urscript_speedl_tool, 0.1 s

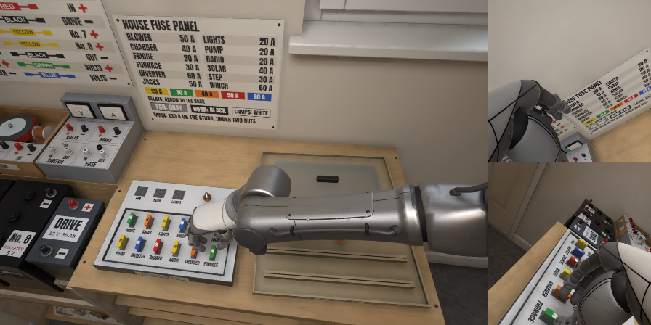R -93 618 285, -5 100 0, -99 -5 11, 23, tips 15 31 134, 26 70 135, 6 70 136, -11 44 71. L -246 92 437, 0 100 0, -2 0 -100, 104, tips 9 10 133, 25 -112 135, 7 -113 135, -11 -113 131. Base. Camera 711, -2 76 65, 100 3 0

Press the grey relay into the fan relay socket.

speedl(in_tool([-0.021, -0.062, -0.046, 0.13, -0.02, -0.40]), a=5) # right
rq_move(188) # right
set_thumb([0.008, 0.030, 0.000]) # right
set_index([0.000, -0.032, 0.000]) # right
set_middle([0.000, -0.029, 0.000]) # right
set_ring([0.000, 0.000, 0.000]) # right
speedl(in_tool([0.000, 0.000, 0.000, 0.00, 0.00, 0.00]), a=5) # left
rq_move(0) # left
set_thumb([0.000, 0.000, 0.000]) # left
set_index([0.000, 0.000, 0.000]) # left
set_middle([0.000, 0.000, 0.000]) # left
set_ring([0.000, 0.000, 0.000]) # left
set_base([0.000, 0.000, 0.00])
